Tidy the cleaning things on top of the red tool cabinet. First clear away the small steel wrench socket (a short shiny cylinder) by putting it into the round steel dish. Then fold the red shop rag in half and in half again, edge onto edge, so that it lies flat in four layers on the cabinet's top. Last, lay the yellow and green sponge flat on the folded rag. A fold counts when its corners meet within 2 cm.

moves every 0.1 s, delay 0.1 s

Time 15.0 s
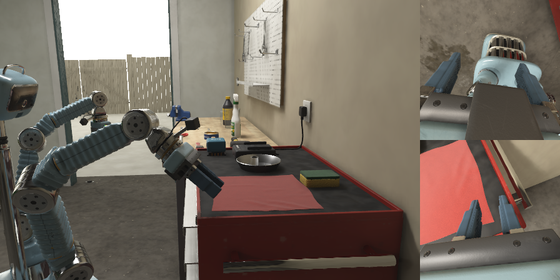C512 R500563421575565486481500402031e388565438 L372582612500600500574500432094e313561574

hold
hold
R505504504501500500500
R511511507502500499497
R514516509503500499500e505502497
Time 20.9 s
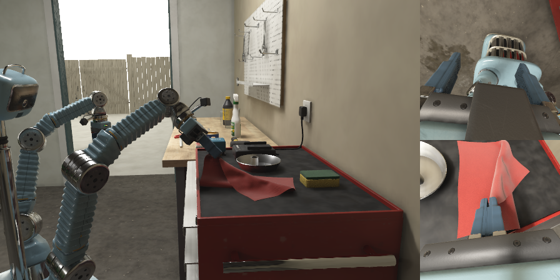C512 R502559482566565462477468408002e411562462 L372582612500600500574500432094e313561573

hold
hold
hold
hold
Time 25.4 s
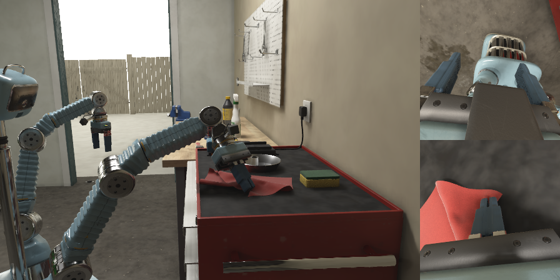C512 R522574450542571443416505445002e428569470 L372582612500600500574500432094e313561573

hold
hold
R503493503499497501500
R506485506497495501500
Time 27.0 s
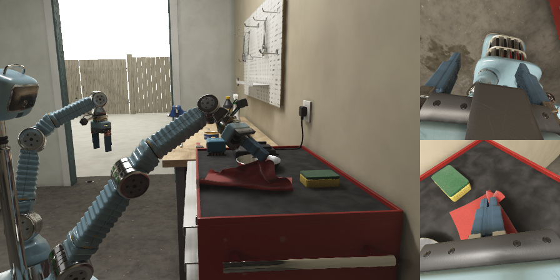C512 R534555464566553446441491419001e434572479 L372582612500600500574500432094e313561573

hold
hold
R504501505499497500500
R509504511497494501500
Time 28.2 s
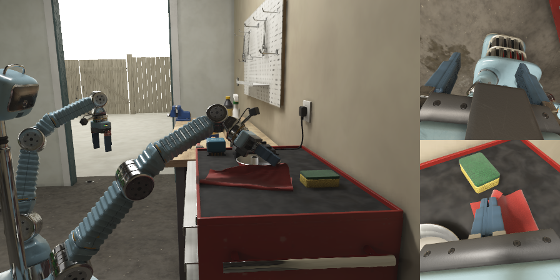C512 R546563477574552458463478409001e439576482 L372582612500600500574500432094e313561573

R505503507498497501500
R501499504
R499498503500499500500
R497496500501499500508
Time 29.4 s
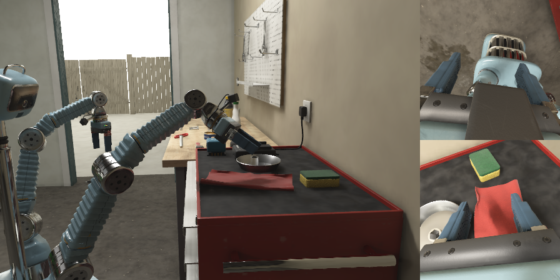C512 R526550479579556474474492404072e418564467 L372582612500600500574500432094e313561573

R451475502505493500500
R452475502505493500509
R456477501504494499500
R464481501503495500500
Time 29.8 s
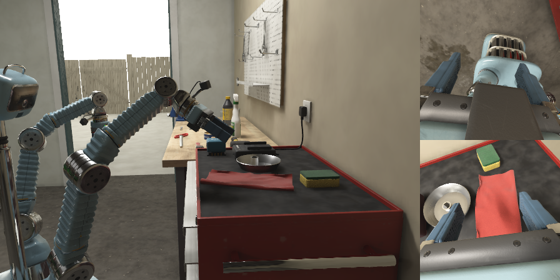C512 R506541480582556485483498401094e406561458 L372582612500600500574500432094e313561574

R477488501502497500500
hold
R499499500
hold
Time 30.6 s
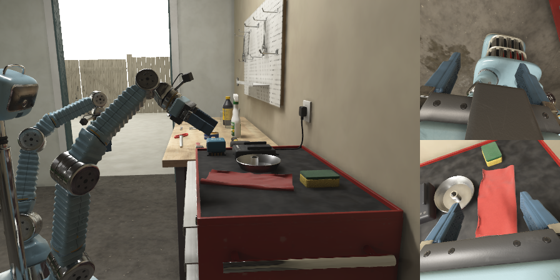C512 R499538480581557488484501401094e405561457 L372582612500600500574500432094e313561574

R504516497503515505500
R504517496504517506492
R504518496504518506500
R504519496504518507497
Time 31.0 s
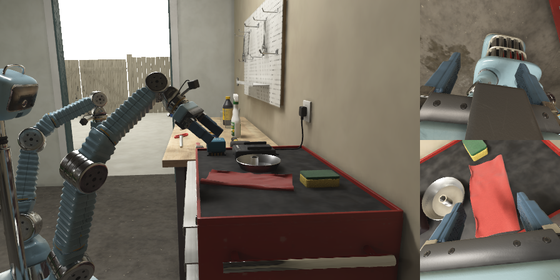C512 R501545479572564473462504408085e410562462 L372582612500600500574500432094e313561573

R504519495504518507500
R504519496504518507496
R504518496504518506500
R503518497504519506497
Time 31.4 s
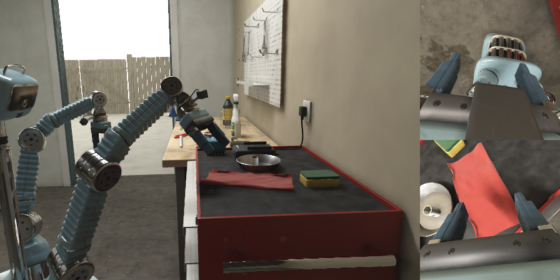C512 R503554478557572461440505420078e418564470 L372582612500600500574500432094e313561573

R503518497504518506500
R503519498504518507497
R504519497504518507500
R504519497504518507500e528520532
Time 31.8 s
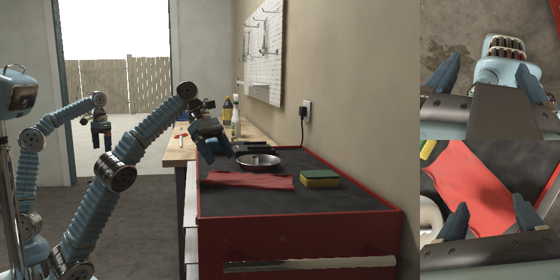C512 R505562477539579453421503439072e428569479 L372582612500600500574500432094e313561573

R504518498503515505500e523518529
R504515500502510503500e516515522
R507514500501505501500e506506509
R508514500501502500497
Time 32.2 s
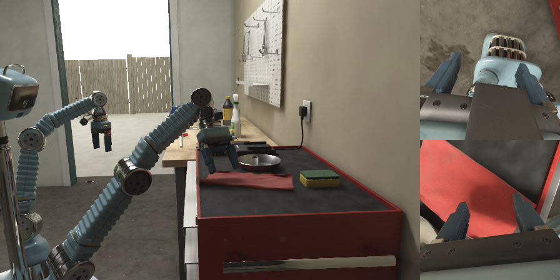C512 R508569476527583451412500452072e435574488 L372582612500600500574500432094e313562573

R508513499500500500497
R506511499500500500500
R504506500
hold
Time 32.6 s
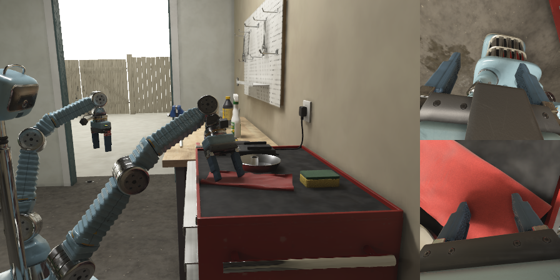C512 R510574476527583451412500453069e434573486 L371582612500600500574500432094e313561573

hold
R502501491502497501500
R504501481504494502500
R505501472505491503500
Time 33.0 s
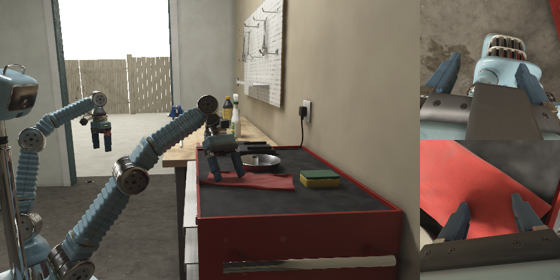C512 R511574473527584454414500450069e434572483 L371582612500600500574500432094e313561573

R505501468505490503500
R506501467504489503500
R506501467503488502500
R508501467502486501500
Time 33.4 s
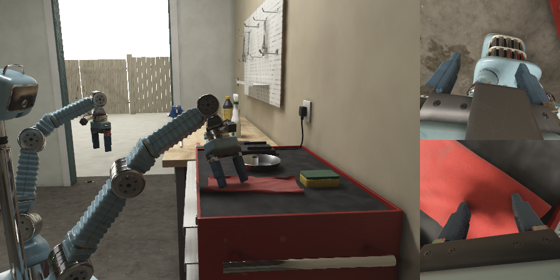C512 R513574461530588463422500437069e433572475 L371582612500600500574500432094e313561573

R508501466502484501500
R509500468501483500500
R509501470500482500500
R509500473500481499500
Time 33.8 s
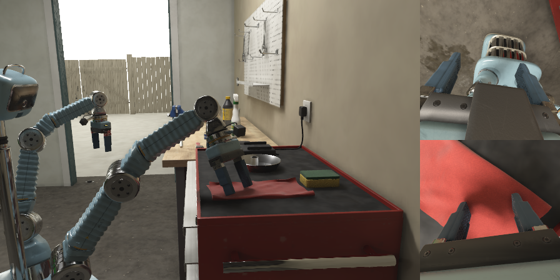C512 R516574449536589472438500421069e432571468 L371582612500600500574500432094e313561574

R508500476500480499500
R507500481499480498500
R505500485499480498500
R504500489500480499500
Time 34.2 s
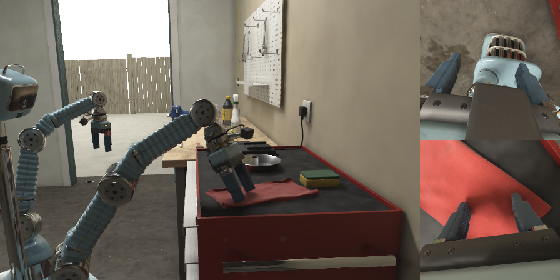C512 R518574441544588482462500408069e430571462 L372582612500600500574500432094e313561574

R503501492500480499500
R502501495500480499500
R500501497500480499500
R499501500500480499500
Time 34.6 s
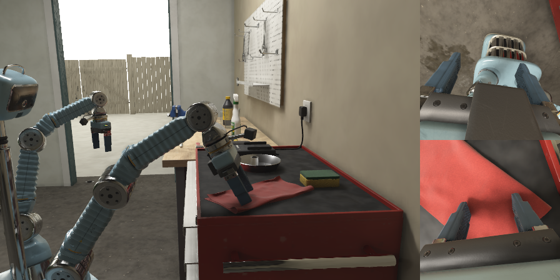C512 R519574439548587494488500401069e430572457 L372582612500600500574500432094e313561574

R499500503500479498500
R499500507501479498500
R498500509501480499500
R498500510501482499500
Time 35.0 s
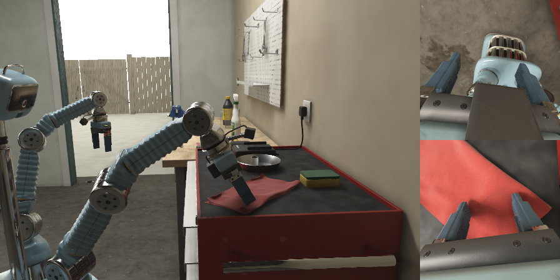C512 R518574441550586508517500401069e429573452 L372582612500600500574500432094e313562574

R498499510501485498494
R497492509501493497500
R497484509501501496493
R498480512501507494500
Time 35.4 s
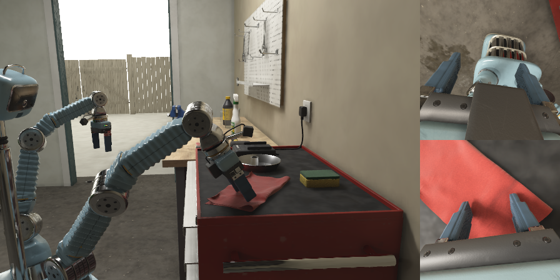C512 R518572445552584514527500404058e428573451 L372582612500600500574500432094e313562574

R500482517501510493500e479486505
R503486522500513493500
R506489526499515493495
R507491528499516493500
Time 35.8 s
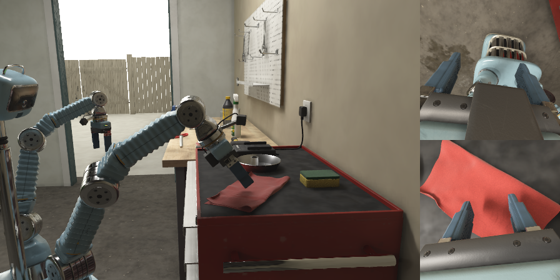C512 R520567453561579504510498400053e420567455 L372582612500600500574500432094e313562574

R507491527499517493497
R507492526499516493500
R507491526499516493497
R507491526499516493500
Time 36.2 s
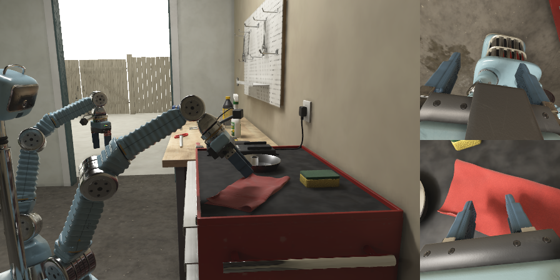C512 R523564464567573488486496401047e419566459 L372582612500600500574500432094e313562573

R507492526499516493500
R506492526499516493500
R506492527499517493495
R506491526499517493500
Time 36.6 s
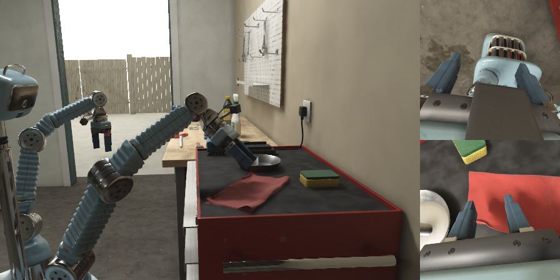C512 R527561475569566471464497407042e428570464 L372582612500600500574500432094e313562573

R506492526499516494500
R505492523499515494500
R504494519499513495500
R501496511499508497500
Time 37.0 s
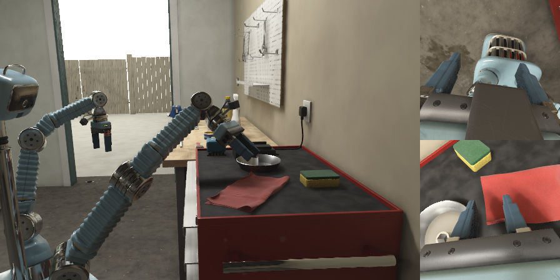C512 R529559485567561457445500416042e438576481 L372582612500600500574500432094e313562573

R499497503499503499497
R499497499499500499497
hold
R499499499500500500500
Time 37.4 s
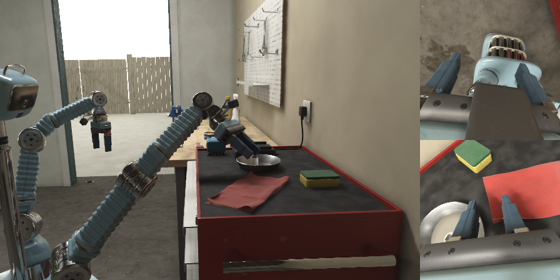C512 R530558486566559454443500418039e439576483 L372582612500600500574500432094e313562573

hold
hold
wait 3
R499498498
hold
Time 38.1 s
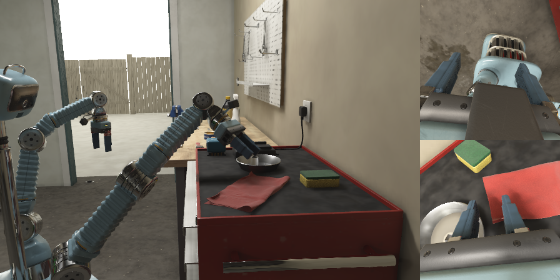C512 R530558486566560454443500418039e439576483 L372582612500600500574500432094e313562573

hold
hold
R506507496500495503496
R513516491501491506490
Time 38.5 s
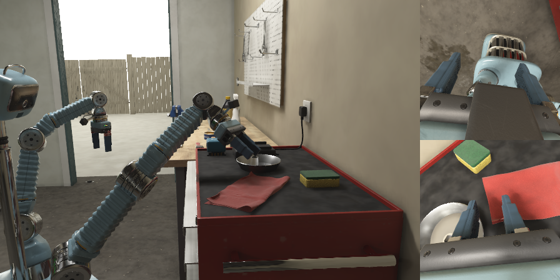C512 R530559485566560456445499417035e439576482 L372582612500600500573500432094e313562573

R518523487501488508500
R519524487501488508500
R515521490501491506500
R510517494501494505500
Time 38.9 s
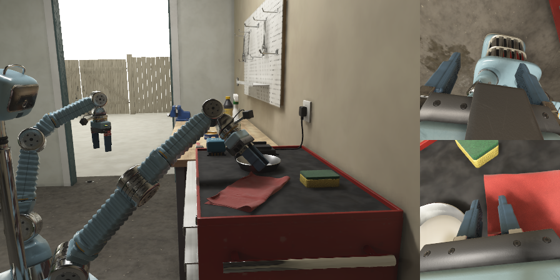C512 R538569480565568467458495409029e442579475 L372582612500600500574500432094e313562573

R505512496501497503500
R502509498501499502471
R499504497
R497501497
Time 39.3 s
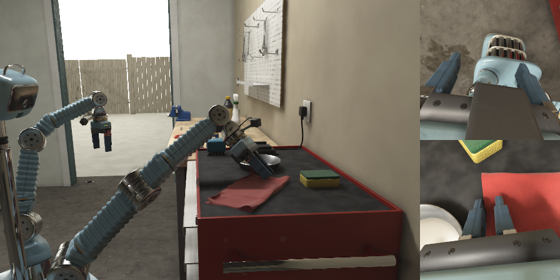C512 R540573479564570469461495408006e443579472 L372582612500600500573500432094e313561573

R498501497
R498501496
hold
hold
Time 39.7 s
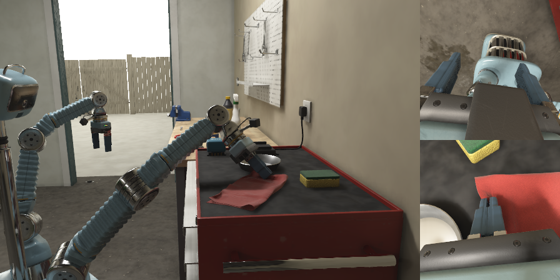C512 R539573478564570469461495408003e442579471 L372582612500600500574500432094e313562573

hold
R497493496501500499500
R495485492502500498500
R493478490503500497500
R493478492503500497500
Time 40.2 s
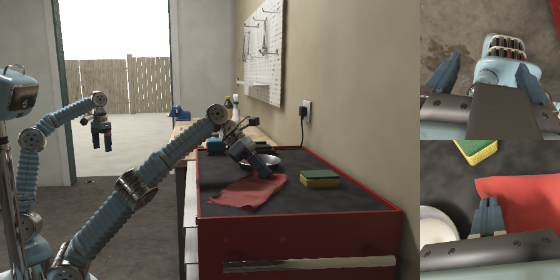C512 R538570476565570470461497408003e441578471 L372582612500600500574500432094e313562573

R495485495
hold
hold
hold
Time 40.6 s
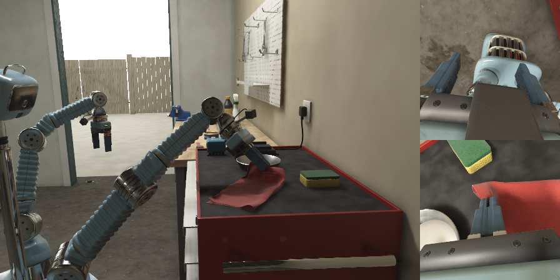C512 R537566474567569472461500408003e440577472 L372582612500600500574500432094e313562573

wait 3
R498498501
hold
hold
R499498500
hold
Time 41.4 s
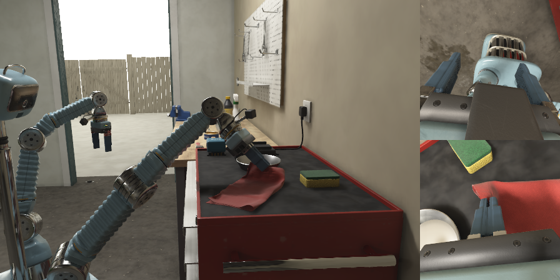C512 R537566474567569472461500408003e440577472 L372582612500600500574500432094e313562573

hold
R494488492500500498500
R489477485499500496500
R484468478498500494500
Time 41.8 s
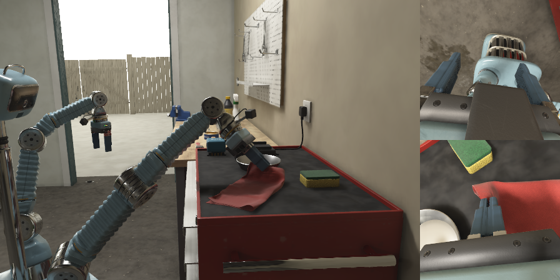C512 R536563472568568471461500408003e439576471 L372582612500600500574500432094e313562573

R483467475498500494500
R481468472498500495500
R481471471498500495500
R482475472498500496500
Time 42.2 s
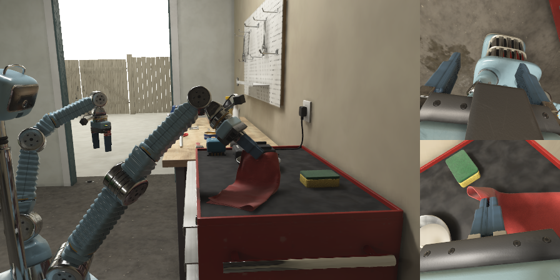C512 R529551462572562470461500408003e432572466 L372582612500600500574500432094e313562573

R484479476499500497500
R490487486
hold
hold
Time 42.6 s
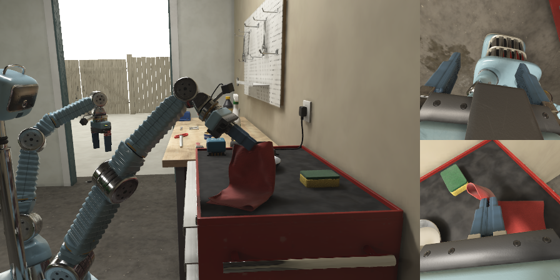C512 R524545454575559469461501408003e428570463 L372582612500600500574500432094e313562574

hold
hold
hold
R498499498
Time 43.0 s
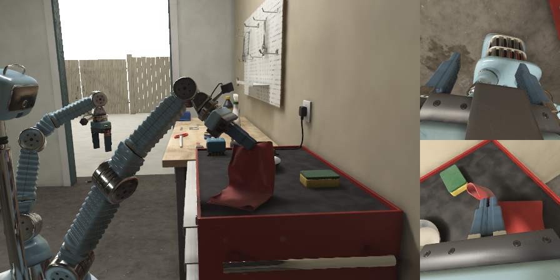C512 R524545455574559469461500408003e428570463 L372582612500600500574500432094e313562574

R495503493501500503500
R491507487502500505500
R488512482503500508500
R485514478504500508500
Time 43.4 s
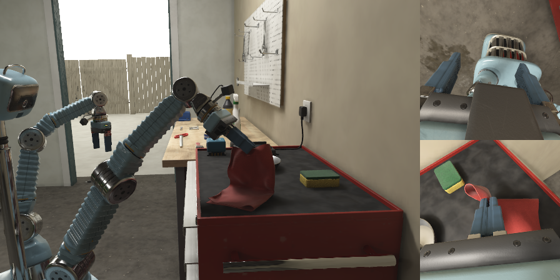C512 R521548450571564470461500408003e427569461 L372582612500600500574500432094e313562574

R484516478503499507500
R484516478502498505500
R486515483501498503500
R489514486 L499499500
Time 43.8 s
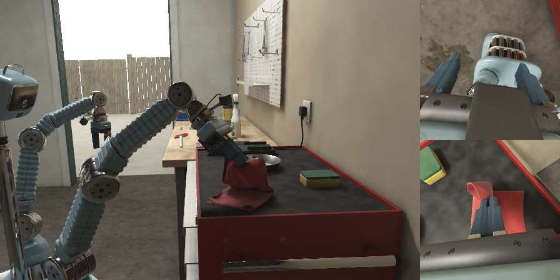C512 R516555442566570473463500407003e416565458 L372582612500600500574500432094e313562574

R493508491
R496502496501500500500
hold
hold
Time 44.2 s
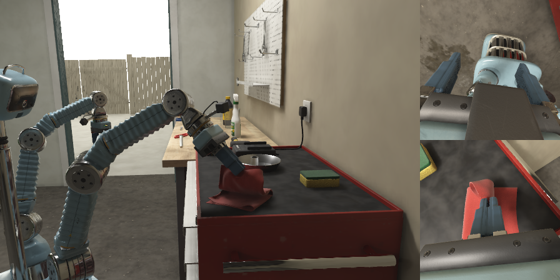C512 R514558440566571474463500407003e411562462 L372582612500600500574500432094e313562574

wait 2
R496502496503503499500
R494506491507506497500
R491509487509509496500e481494504
R490511485510510495500e479495498
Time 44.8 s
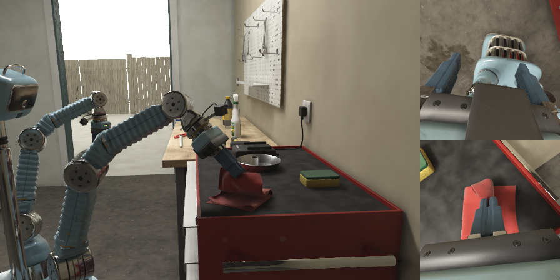C512 R513560437566570474458507410003e407561464 L372582612500600500574500432094e313561573

R490512487510510495500e480496495
R492510488508508496500e484497496
R495505493505505498500e491498498
Re497500499
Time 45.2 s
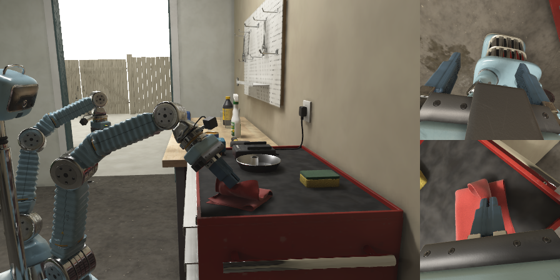C512 R510565432568569475448521417002e400559462 L372582612500600500574500432094e313561574

R498498499
hold
hold
hold
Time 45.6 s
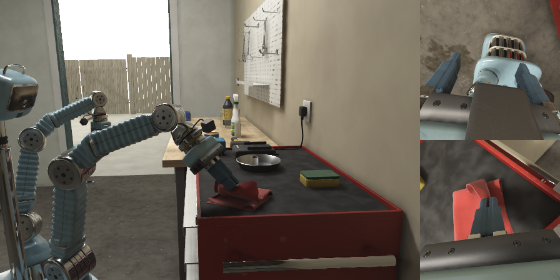C512 R510565432567570475447521418002e400559462 L372582612500600500574500432094e313561574

hold
R498500499503501497500
R497501497507502495500
R495502495510503493500
R495503494512503492500
R495504495513504491500
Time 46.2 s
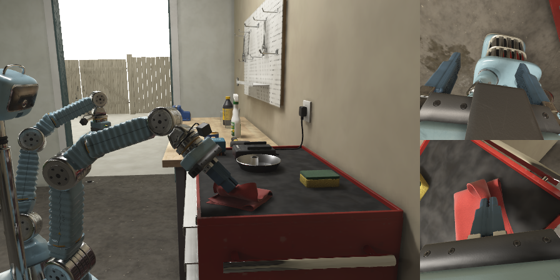C512 R509566431572567479447533422002e394559458 L372582612500600500574500432094e313561574

R496505496513504491500
R496504496511503492500
R497502497509502494500
R498501498505502497500
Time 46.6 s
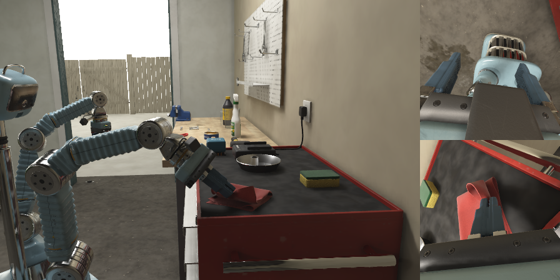C512 R508568429579560487449552432002e387560453 L372582612500600500574500432094e313561574

R498499499502501499500
hold
R499498500
hold
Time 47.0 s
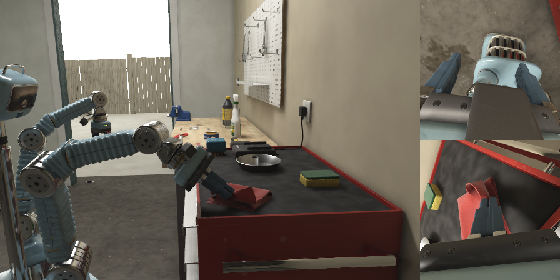C512 R507569429579559487449555434002e387560452 L372582612500600500574500432094e313561574

hold
R498497498500500500526e499501496
R497496497e498502494
hold
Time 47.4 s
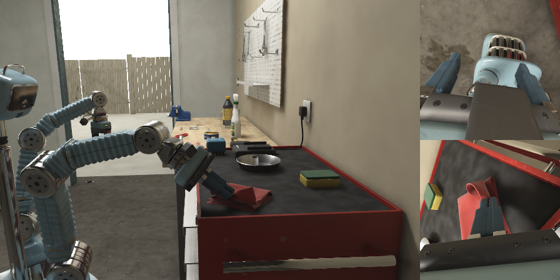C512 R507569429579559487449555434011e387560451 L372582612500600500574500432094e313561574

R498497499499500500500
R498492501496499503500
R498487502492498506500e513502498
R499483503488498508500e520502499
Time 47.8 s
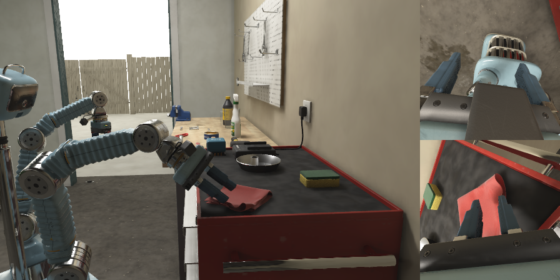C512 R507567429578561486448551432028e389561451 L372582612500600500574500432094e313561574

R500481503486498509500
R502483504485498510500
R504487505485497510500
R506489505485497510500
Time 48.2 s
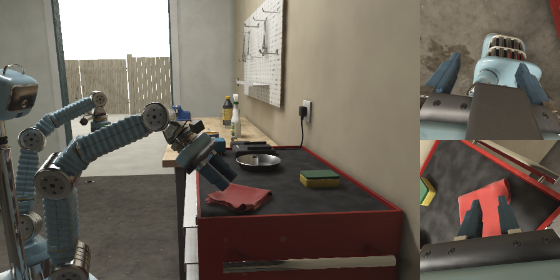C512 R508561430570568476445529422028e400561453 L372582612500600500574500432094e313562574

R507489506485497510500
R507490506486498509500
R505492505489498507500
R502494503493499504500
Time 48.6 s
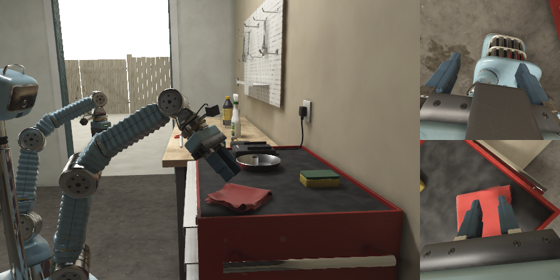C512 R511557433561571465445505416028e412563458 L372582612500600500574500432094e313561573

hold
hold
hold
R509504508500500500487
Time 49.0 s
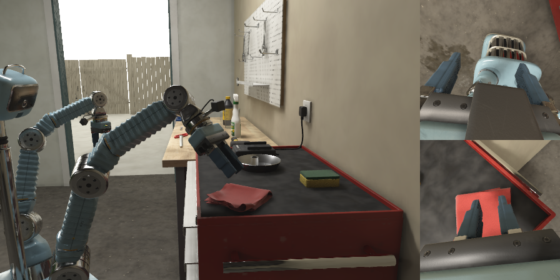C512 R511556433559571462446500416028e414564458 L372582612500600500574500432094e313561573

R519509516500500500471
R526515522
R525516523
R519518519
